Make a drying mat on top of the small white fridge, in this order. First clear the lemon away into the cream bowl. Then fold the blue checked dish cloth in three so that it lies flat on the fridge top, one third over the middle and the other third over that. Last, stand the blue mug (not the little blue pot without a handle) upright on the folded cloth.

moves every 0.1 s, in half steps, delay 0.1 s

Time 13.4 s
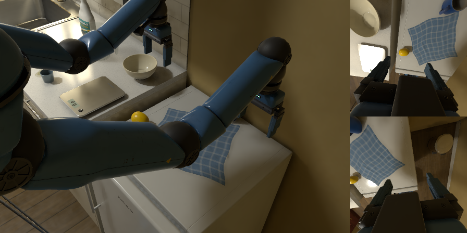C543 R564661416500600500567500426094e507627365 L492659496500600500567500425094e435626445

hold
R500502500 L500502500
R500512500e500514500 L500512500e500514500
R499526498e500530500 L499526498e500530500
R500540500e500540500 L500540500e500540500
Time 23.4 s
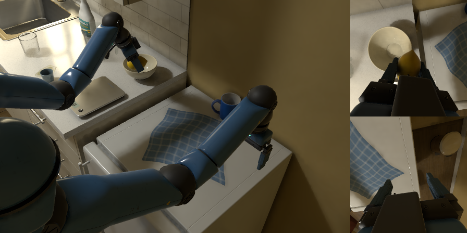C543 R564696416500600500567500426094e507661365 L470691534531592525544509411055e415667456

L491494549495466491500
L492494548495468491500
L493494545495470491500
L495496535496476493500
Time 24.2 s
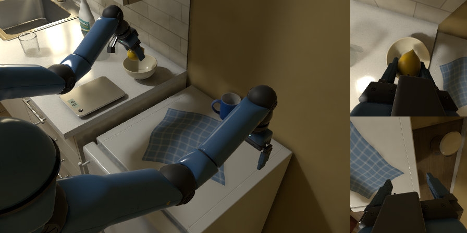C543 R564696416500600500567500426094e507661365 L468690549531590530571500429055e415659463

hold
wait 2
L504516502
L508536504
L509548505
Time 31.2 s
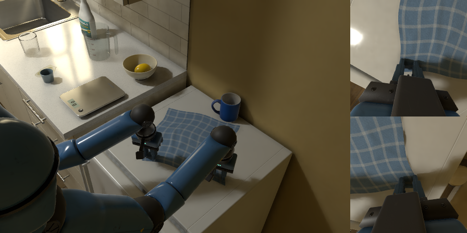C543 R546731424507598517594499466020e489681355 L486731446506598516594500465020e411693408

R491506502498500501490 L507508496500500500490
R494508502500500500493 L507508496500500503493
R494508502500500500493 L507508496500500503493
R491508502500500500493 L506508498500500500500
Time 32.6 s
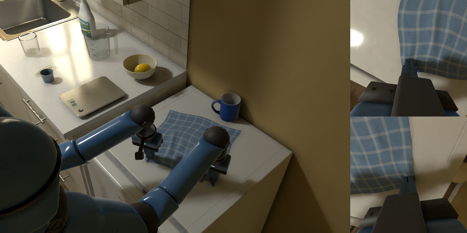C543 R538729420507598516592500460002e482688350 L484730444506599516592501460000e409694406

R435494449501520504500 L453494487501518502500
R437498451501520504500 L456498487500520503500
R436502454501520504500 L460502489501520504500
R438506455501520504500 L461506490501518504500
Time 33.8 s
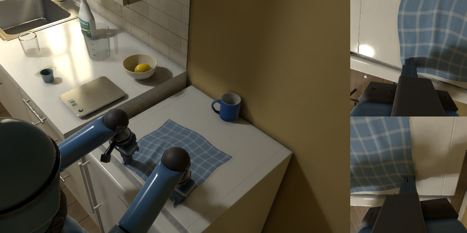C543 R512730401506598516577506436002e463698330 L467730439506598516577506436000e394699401

R508484509497508503500 L506482511497492497500
R517468517494516505500 L515466521495482494500
R522466524495520507500 L522464526494478492500
R524472527497522505500 L523472528494476492500
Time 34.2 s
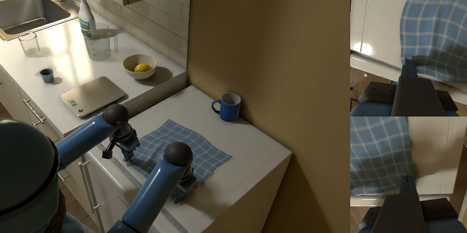C543 R514725403505599514572506430002e468696337 L469725442508599515582502443000e398698404

R526476528500526503500 L523474531494472489500
R524476527501528502500 L521476529493470488500
R524480527501528502500 L521482529493470488500
R526488528501528502500 L523488531493470488500
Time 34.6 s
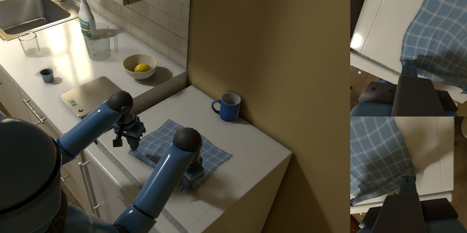C543 R520720410505599512556508418002e474692344 L474720449513599511592492462000e403696408

R527496530500528503500 L524496532491468492500
R527502530497530505500 L525502531487468497500
R527506530492530509500 L524506529484470500500
R526508528488528510500 L521508529484470503500
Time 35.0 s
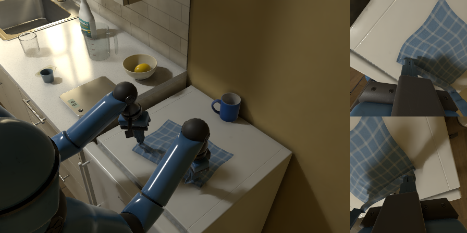C543 R526720416503600509536507407002e480687352 L479720456515599506598486486000e409693414

R523508525486526509500 L520510528485470507500
R521510522486526509500 L517510524485472510500
R518512519485524510500 L515512521485476513500
R517514517485520510500 L514514520486478514500
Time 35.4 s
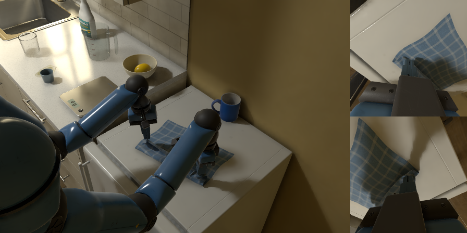C543 R531722421496600498516499401002e487679361 L484722461508600497599492509000e417687421

R514516517484518508500 L514516517486480517500
R513518515482518510500 L513518515484482518500
R511518514482516510500 L511520514484484518500
R510516510484512508500 L509518511486486517500
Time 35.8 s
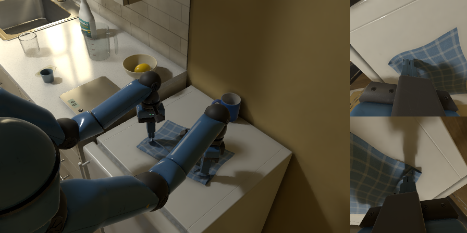C543 R534726425487598486503486401002e494667371 L487726465496599485597508524000e426680429

R505510503490506503500 L504510507493492511500
hold
L499498498500500500500
hold
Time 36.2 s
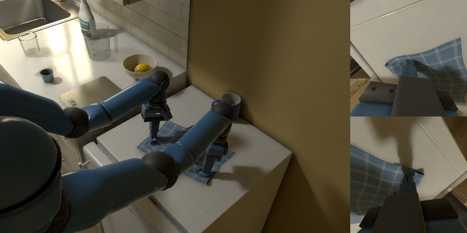C543 R535728426484597480499480402002e496662374 L488728467490597480595515528000e429676431

hold
L500500500
hold
hold
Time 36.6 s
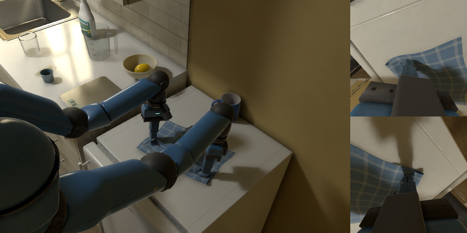C543 R535728426484597480500480402002e496662374 L487728466490597480595516528000e429676431

hold
hold
hold
hold
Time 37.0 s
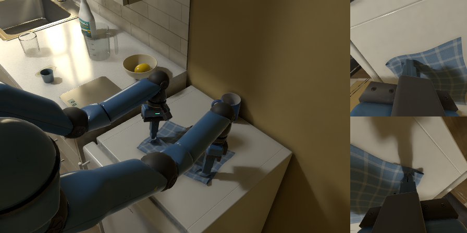C543 R535728426484597480500480402002e496662374 L487728466490597480595515528000e429676431

hold
R500498503506510508500 L500498500499496498500
R500498503513516513500 L500498500497494497500
L500498500
hold
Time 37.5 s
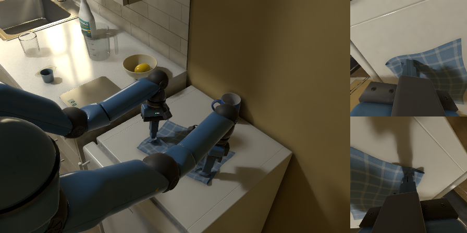C543 R535728426478597487494485401002e498663372 L487728467492597478594515531000e428677431

hold
R500500500501502502500 L500498503
R501498502506510508500 L502494512503500495500
R500496503513518513500 L505486522508500491500
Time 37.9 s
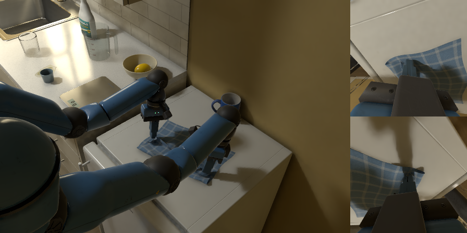C543 R535728426476596488492486401002e499662371 L488728467493597479594514531000e428677432

R500496503515522516500 L508474529510504490500
R503496503515524519500 L511460535510510490510
R503496503514526520500 L514450533513518487507
R502496506512528521500 L517448524516524485508
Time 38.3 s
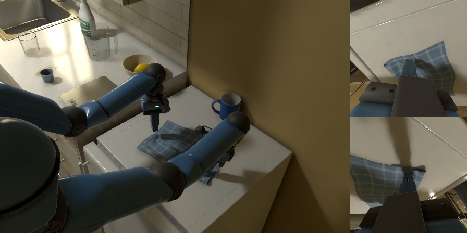C543 R536727427464593504477495403002e502664367 L490721474500599486596504526000e428676433

R502498506509528521500 L519448520517528483500
R504496505508528519500 L521448519520528484503
R504496505505530519500 L521444519520528486500
R504496505502530519500 L518442519520530489505
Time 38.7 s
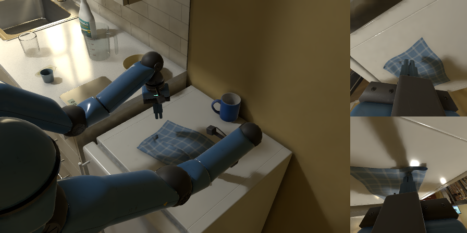C543 R536726428452586519457496410002e506663364 L494709479511599499599489505011e428676433

R504496505500530518500 L519440520518532493500
R502498506498530520500 L521438522517532496503
R505498506498532520500 L521438522520530496500
R505498506497532518500 L521440519521530494504
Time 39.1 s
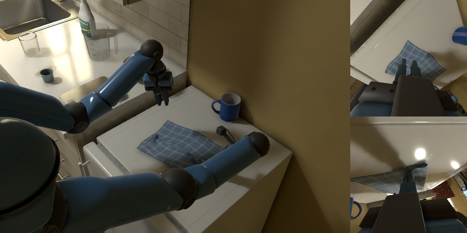C543 R537726430446578531438488422002e509662362 L498696483517598510597485479016e432672434

R505500506497530518500 L521438519522530495500
R505500506497530518500 L519438520522530498500
R505498506494530518500 L518440519520528499500
R504500505493528516500 L517444517518526500504
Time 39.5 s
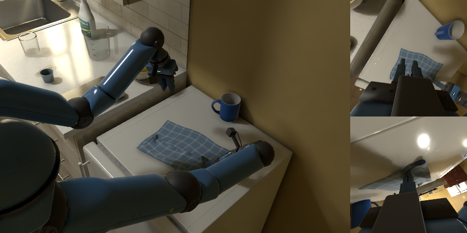C543 R538726431444571541424476439002e510662360 L503682488523595521589488455020e435668436

R505500506491528515500 L514456514511522504500
R505502506492524512500 L508470509505514506500
R503500503494514508500 L504484505502508506500
R500500500498506504500 L501494502
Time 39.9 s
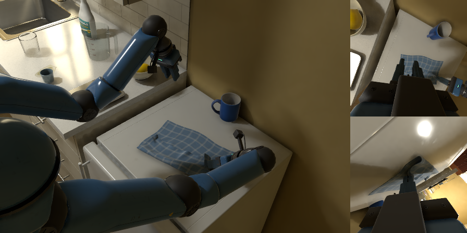C543 R539726432445568548418464456002e510663358 L506674491524594524581494442024e439663438

hold
hold
R496500493
R493502485
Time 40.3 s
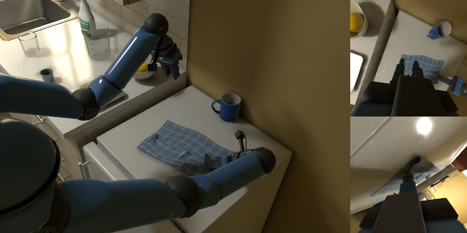C543 R539726432445568548417463457002e510665358 L506673491523594524581495442024e439663438

R490502482
R492500484
R494500487
R495500491500500500517
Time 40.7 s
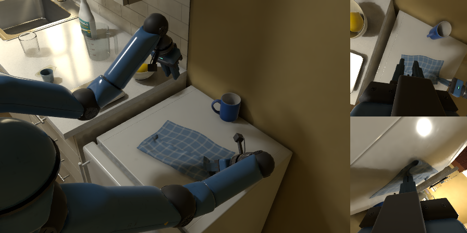C543 R538727429445568548417463457002e506670354 L506673491523594524581495442024e439663438

R495498494
R493496495500500500522
R492496496
R491496495
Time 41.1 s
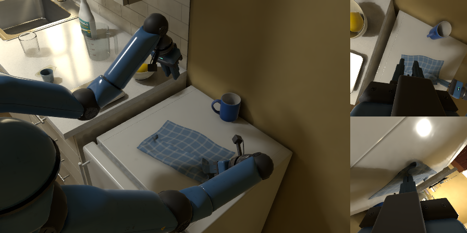C543 R536726427445568548417464457009e505673353 L506674491523594524581495442024e439663438

R493496495
R501492494
R515480490
R526470484
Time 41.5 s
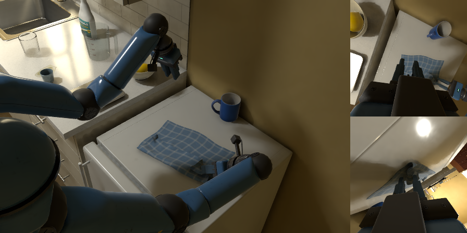C543 R536725426445568548417463457024e504674352 L506674491523594524581495442024e439663438

R534460482502496496500
R534456482504492492500
R526462494507486484500
R515470509509480477500
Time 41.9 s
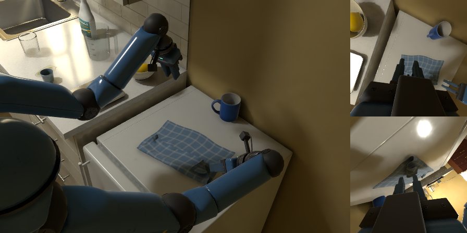C543 R543716422446570548417469453024e508671351 L506674491523594524581495442024e439663438

R507476518510476474500
R505478519511476473500
R507476518511476473500
R507476515510474474500
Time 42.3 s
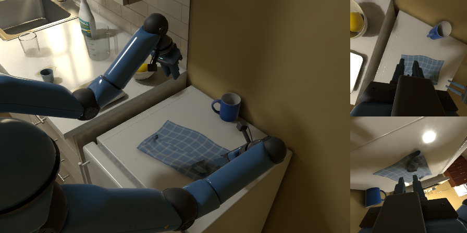C543 R545711426453576545423489437024e507669354 L506674491523594524581495442024e439663438

R508476516508474475500
R507478518508474475500
R507476518508474475500
R508476516508472475500
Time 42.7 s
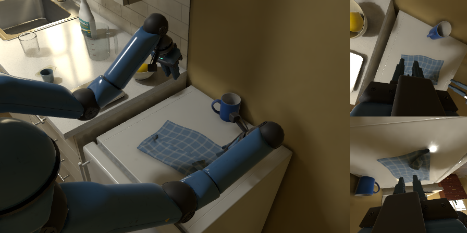C543 R547706430460582541437508423024e508667358 L506674491523594524581495442024e439663438

R507476518507472477500
R505478516505472475500
R507476515505472475500
R507476515504472476500
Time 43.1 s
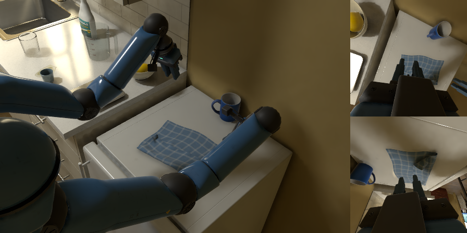C543 R549701434467587537458522412024e507664362 L506674491523594524581495442024e439663438

R507476518502472477500
R508476516504470479500
R508476516504470479500
R508476516502470477500
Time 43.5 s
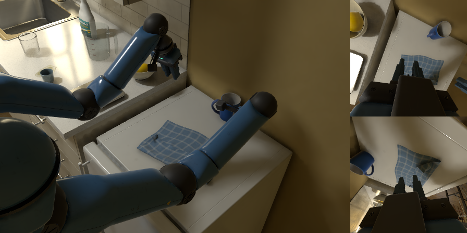C543 R551696437475591533484530406024e508659366 L506674491523594524581495442024e439663438

R505476516501470476500
R505476516501470479500
R507474518499468480500
R508476516499468480500
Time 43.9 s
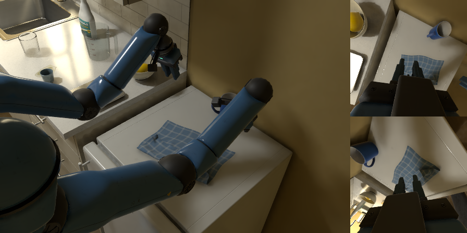C543 R552690441483594529511531405024e507655371 L506674491523594524581495442024e439663438

R508476516499470480500
R508476516498470478500
R508474516496468480500
R507476515496468480500
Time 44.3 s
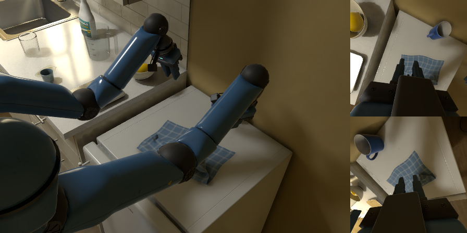C543 R554685445492597524538525411024e507650375 L506674491523594524581495442024e439663438

R507474515496468480500
R507476515495468481500
R508474516493468482500
R508476516493468482500
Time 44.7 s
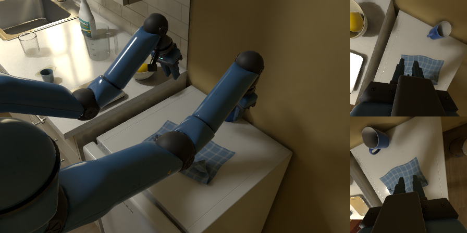C543 R556680448500598520562515423024e506644379 L506674491523594524581495442024e439663438

R507476515495470484500
R506478513494474487500
R505482512494478489500
R505486509495482491500
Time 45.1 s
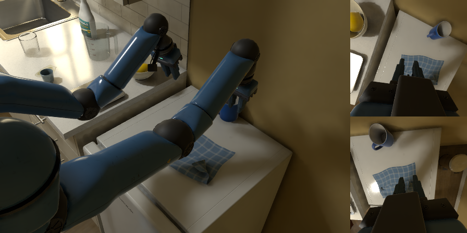C543 R558675452508598516578504438024e505638383 L506674491523594524581495442024e439663438

R502492506498490494500
hold
hold
hold
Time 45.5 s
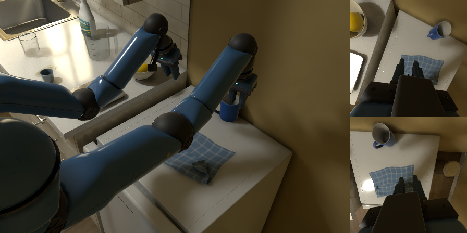C543 R558674453510598515582500443024e505637383 L506674491523594524581495442024e439663438

R481516490497494500476
R462534482497488500500
R444552476496484501500
R431562469494480499500
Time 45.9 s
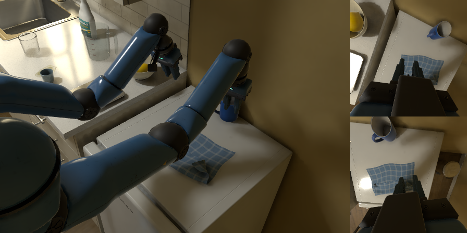C543 R551680450509599513587499450011e501649381 L506674491523594524581495442024e439663438

R425570466493480501500
R425572466494478502500
R425570466494478502500
R422570465494478502500
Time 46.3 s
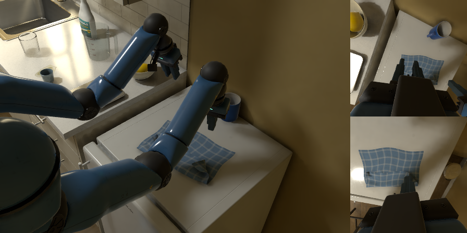C543 R534696442507599510594497465000e490667374 L506674491523594524581495442024e439663438

R422570465494478502500
R427572467494478502500
R436572469494480502500
R450572474493484504500
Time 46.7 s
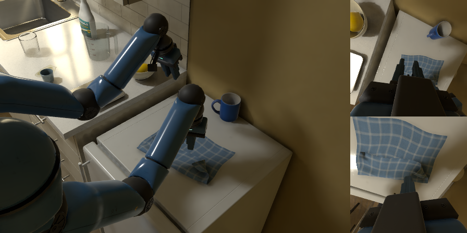C543 R518712435504600507598497481000e479680365 L506673491523594524581495442024e439663438

R478570482491490505500
R502566490491494505500
R520552496493498504500
R530536499494500502500
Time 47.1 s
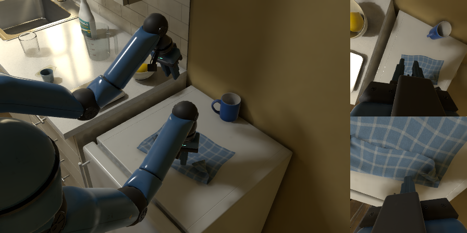C543 R517726432501600501599499486000e479681363 L506673491523594524581495442024e439663438

R537518498
R540508498
R540502501 L499498498
R541498500
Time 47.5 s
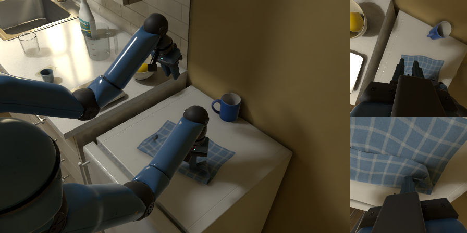C543 R526729432500600499599500486000e483678365 L506673491523594524581495442024e439663438

R540498498
R541500500
R540500501
R540498501
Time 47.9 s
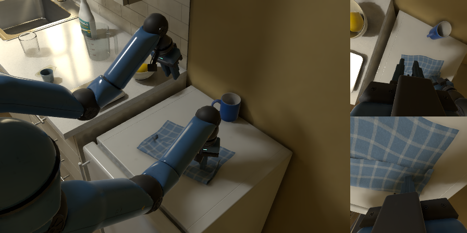C543 R535729432500600499599500486000e489674367 L506673491523594524581495442024e439663438

R542500501
R544500500
R544500500
R544500503
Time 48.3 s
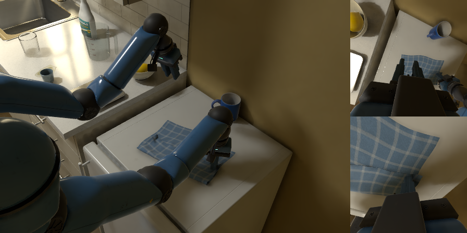C543 R545730432500600499599500486000e495667370 L506673491523594524581495442024e439663438

R545498502
R547492503
R540472508502502499500
R534446513502504499524
